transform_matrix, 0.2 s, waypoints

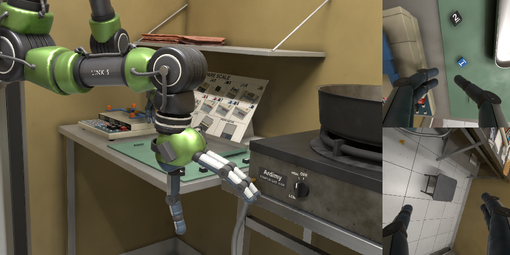R 334 -397 150, 48 -34 -81, 66 -47 59, 126, tips 0 -75 146, 12 74 147, -12 74 147. L 314 625 82, -6 14 -99, 33 -93 -15, 29, tips 0 24 145, 12 -23 147, -12 -22 147. Base. Camera 185 -1006 423, 17 96 -21, 99 -16 5
right matrix: 0.577 0.661 0.480 0.334 0.817 -0.468 -0.337 -0.397 0.002 0.586 -0.810 0.150; gripper: 0.126; thumb: 0.000 -0.075 0.146; index: 0.012 0.074 0.147; middle: -0.012 0.074 0.147
left matrix: 0.944 0.325 -0.055 0.314 0.330 -0.934 0.138 0.625 -0.007 -0.149 -0.989 0.082; gripper: 0.029; thumb: 0.000 0.024 0.145; index: 0.012 -0.023 0.147; middle: -0.012 -0.022 0.147
base: 0.000 0.000 0.000

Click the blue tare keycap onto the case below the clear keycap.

right matrix: 0.577 0.662 0.478 0.334 0.817 -0.468 -0.337 -0.397 0.001 0.585 -0.811 0.150
left matrix: 0.498 0.863 -0.085 0.338 0.867 -0.495 0.048 0.607 0.000 -0.097 -0.995 0.072; thumb: 0.000 0.024 0.146; middle: -0.012 -0.023 0.147
base: 0.000 0.001 0.001
